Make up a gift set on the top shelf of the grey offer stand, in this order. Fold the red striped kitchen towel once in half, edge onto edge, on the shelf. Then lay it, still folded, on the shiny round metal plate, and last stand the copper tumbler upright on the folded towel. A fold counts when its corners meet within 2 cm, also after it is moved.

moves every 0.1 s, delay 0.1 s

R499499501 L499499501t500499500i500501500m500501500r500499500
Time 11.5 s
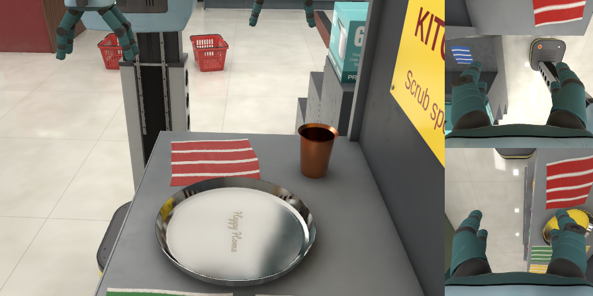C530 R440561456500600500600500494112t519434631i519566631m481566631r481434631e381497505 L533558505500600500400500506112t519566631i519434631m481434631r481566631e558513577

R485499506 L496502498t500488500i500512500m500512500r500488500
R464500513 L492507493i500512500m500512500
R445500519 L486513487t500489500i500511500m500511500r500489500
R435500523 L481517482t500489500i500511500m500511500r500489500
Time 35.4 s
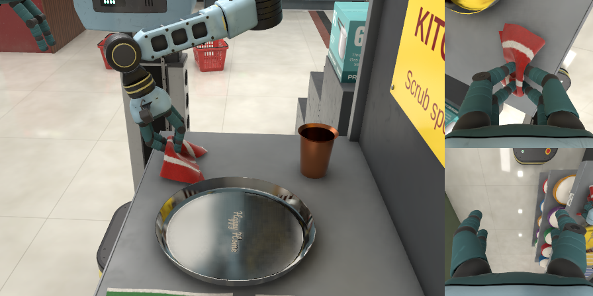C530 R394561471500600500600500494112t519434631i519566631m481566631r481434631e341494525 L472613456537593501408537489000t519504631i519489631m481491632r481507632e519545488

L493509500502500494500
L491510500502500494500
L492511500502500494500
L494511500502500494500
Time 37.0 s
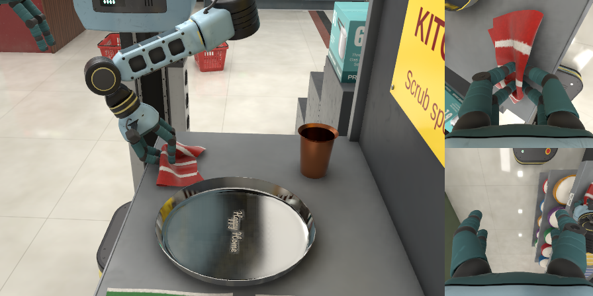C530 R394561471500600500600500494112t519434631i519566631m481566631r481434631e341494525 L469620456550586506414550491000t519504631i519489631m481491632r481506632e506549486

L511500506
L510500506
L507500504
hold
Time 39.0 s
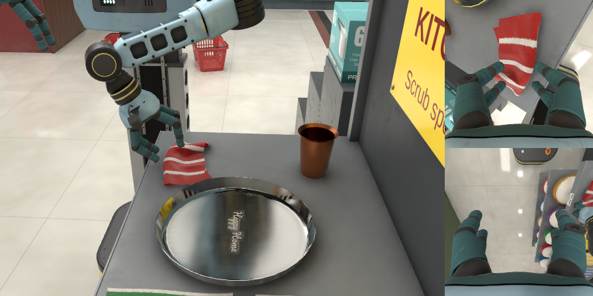C530 R394561471500600500600500494112t519434631i519566631m481566631r481434631e341494525 L469613457548587507414549485046t519532631i519469631m481469631r481531631e509543486

L509486502489462509500
L511487502489460509500
L512487502489459509500
L511487502488459509500
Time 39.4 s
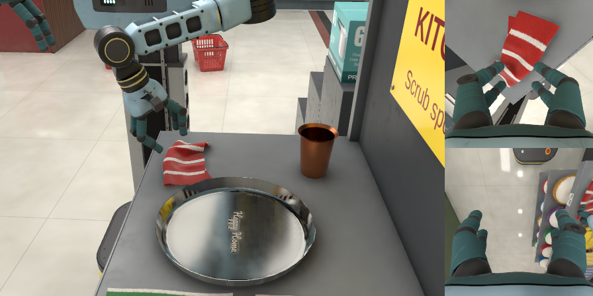C530 R394561471500600500600500494112t519434631i519566631m481566631r481434631e340494525 L470608457535593513424536446046t519531631i519469631m481469631r481531631e516542487

L511487502488459509500
L511487503488460509500
L511487503488460510500
L511487503488459510500
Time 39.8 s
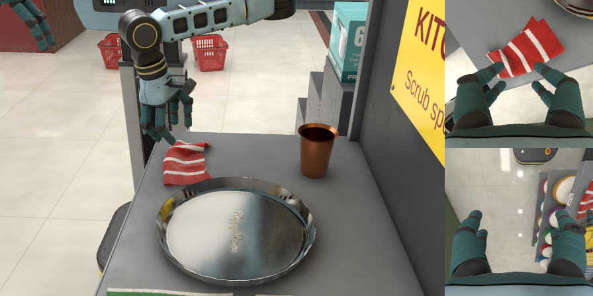C530 R394561471500600500600500494112t519434631i519566631m481566631r481434631e340494525 L473603458518598512455519413046t519531631i519469631m481469631r481531631e528541491

L511488503489459509500
L510488503490461509500
L507492502493473506500
L504495501
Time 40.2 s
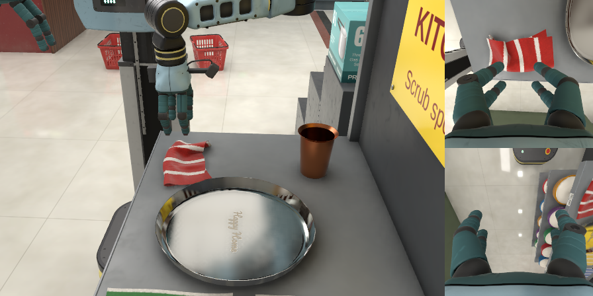C530 R394561471500600500600500494112t519434631i519566631m481566631r481434631e340494525 L477599458503600503499503400046t519531631i519469631m481469631r481531631e539540498

L501498501499495501500
hold
hold
hold
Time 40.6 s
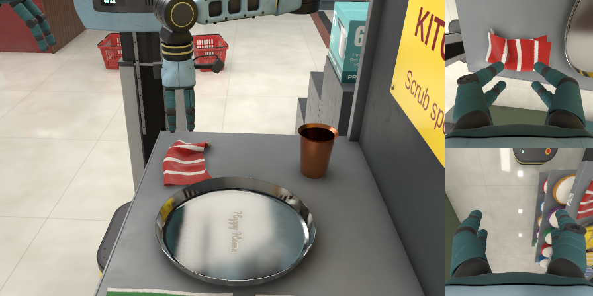C530 R394561471500600500600500494112t519434631i519566631m481566631r481434631e341494525 L477598458500600500512500401046t519531631i519469631m481469631r481531631e542540500

L512511499500498498500t500505500i500495500m500495500r500504500
L523523496500496496500
L531532494501494495500r500504500
L534534493501494494500
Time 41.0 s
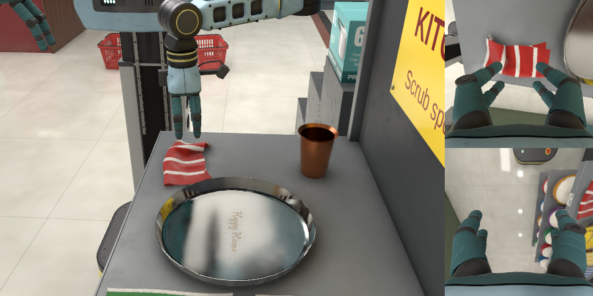C530 R394561471500600500600500494112t519434631i519566631m481566631r481434631e341494525 L482603457503600501515500401053t519535631i519466631m481466631r481534631e542541501

L533534493501493494500
L530533494500494494500
L521528496
L512522499500498498500
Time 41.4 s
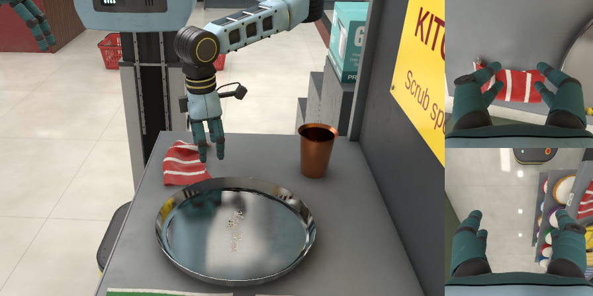C530 R394561471500600500600500494112t519434631i519566631m481566631r481434631e341494525 L493615455509600503522501403055t519536631i519465631m481465631r481535631e544545503

L505515500
L501512501
L500510501
L500508501
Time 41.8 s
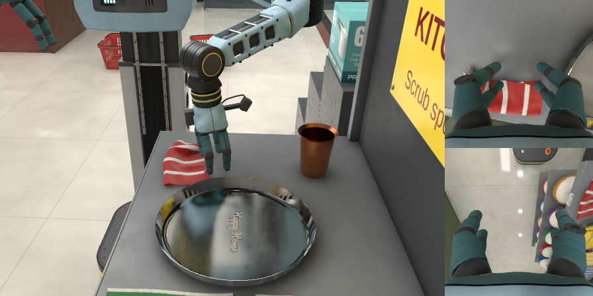C530 R394561471500600500600500494112t519434631i519566631m481566631r481434631e341494525 L495620454510599503523501403055t519536631i519465631m481465631r481535631e544547503

L500505501
hold
hold
hold
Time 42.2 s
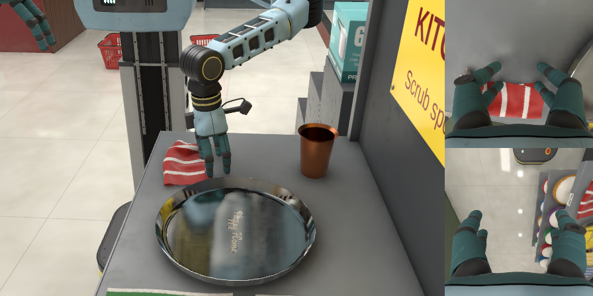C530 R394561471500600500600500494112t519434631i519566631m481566631r481434631e341494525 L495622454510599503523500403055t519536631i519465631m481465631r481535631e544548503

Lt500506500i500494500m500494500r500507500
Lt500508500i500492500m500490500r500510500
Lm500489500r500512500
Lm500490500r500510500
Lm500493500r500508500
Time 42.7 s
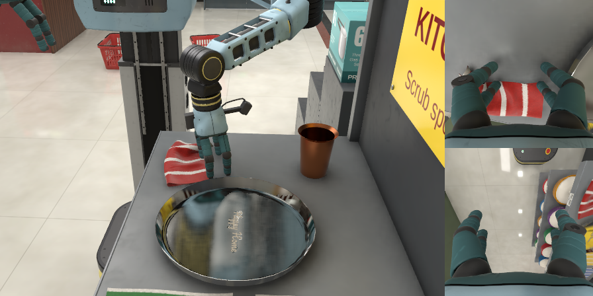C530 R394561471500600500600500494112t519434631i519566631m481566631r481434631e341494525 L495622454510599503523500403068t519542631i519458631m481458631r481542631e544548503

Lr500505500
Lm500498500
Lr500501500
Lm500501500r500499500
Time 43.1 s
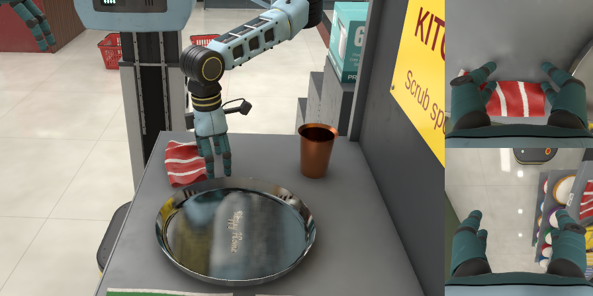C530 R394561471500600500600500494112t519434631i519566631m481566631r481434631e341494525 L495622454510599503523500403070t519543631i519457631m481453631r481547631e544548503

Lm500502500r500498500
Lm500503500r500497500
Lm500503500r500497500
Lm500503500r500496500
Lm500503500
Lm500503501r500496501
hold
Lm500503501
L500500501r500497500
L500493501m500502500
L499485501
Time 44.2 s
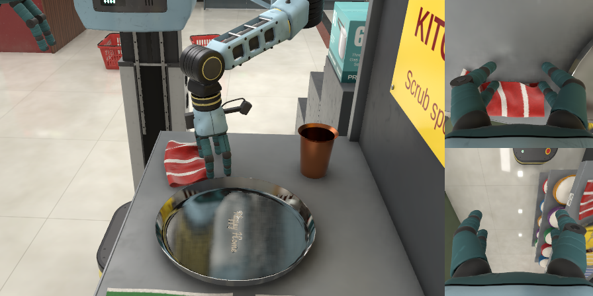C530 R394561471500600500600500494112t519434631i519566631m481566631r481434631e341494525 L495622454510599503523500403070t519543631i519457631m481457632r481543631e544548503

L497477500r500499500
L494472500499501501500m500499500r500501500
L485467498499504503500
L476463497499507505500
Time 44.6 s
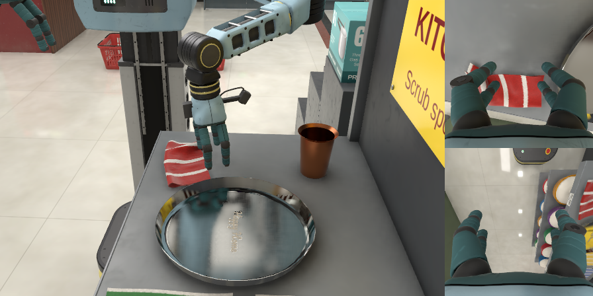C530 R394561471500600500600500494112t519434631i519566631m481566631r481434631e341494525 L494614454509600502523500403070t519543631i519457631m481458632r481542631e545546503

L469460495499508507500r500501500
L468462496499508507500
L476473497499506506500
hold
